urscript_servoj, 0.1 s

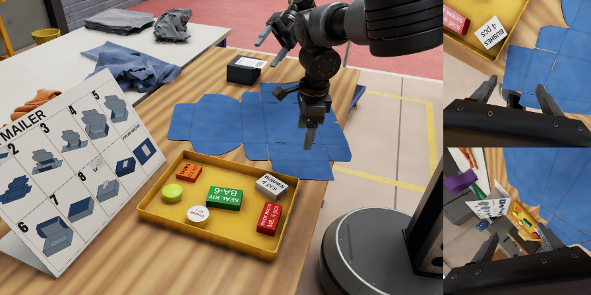R joints 62 31 -79 100 -27 -18 4, 597 -9 230, 44 73 -53, -56 -24 -79, 80. L joints 83 41 -107 108 -68 -11 -14, 464 265 129, 1 -6 -100, 17 -98 6, 80. Torso joints 875. Base. Camera 526 1025 635, 16 -78 -60, -98 -20 0
servoj([1.0861, 0.5471, -1.3870, 1.7457, -0.4721, -0.3210, 0.0625]) # right
rq_move(70) # right
servoj([1.4476, 0.7071, -1.8660, 1.8917, -1.1820, -0.1904, -0.2473]) # left
rq_move(70) # left
set_torso([0.875])
set_base([0.000, 0.000, 0.0000])

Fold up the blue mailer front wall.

servoj([1.2886, 0.5488, -1.5394, 1.7226, -0.6552, -0.1545, -0.1015]) # right
servoj([1.4486, 0.7067, -1.8657, 1.8933, -1.1831, -0.1904, -0.2454]) # left
set_base([0.000, 0.000, -0.0002])
